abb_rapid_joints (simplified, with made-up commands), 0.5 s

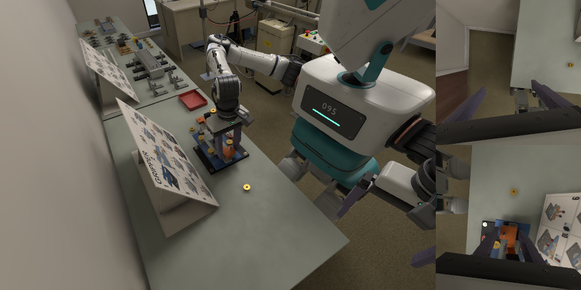R joints 112 38 -96 107 109 -92 -21, 419 -148 93, 0 0 -100, 100 -2 0, 57. L joints 136 62 -100 112 -58 110 -113, 346 293 207, 0 0 -100, 23 -97 0, 128. Torso joints 264. Base. Camera 684 266 651, -32 -60 -73, -85 52 -5
T_ROB_R: MoveAbsJ [112.2,38.2,-96.3,106.6,108.6,-92.4,-21.2], v10, fine, tool0;
T_ROB_R: g_MoveTo 56.8;
T_ROB_L: MoveAbsJ [136.2,62.0,-100.4,111.6,-58.1,109.9,-113.4], v10, fine, tool0;
T_ROB_L: g_MoveTo 128.0;
Set_torso [264.0];
Set_base [0.0,0.0,0.0];

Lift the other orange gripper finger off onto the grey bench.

T_ROB_R: MoveAbsJ [112.2,38.2,-96.2,106.6,108.7,-92.4,-21.4], v10, fine, tool0;
T_ROB_R: g_MoveTo 34.2;
Set_base [-0.1,0.0,0.0];
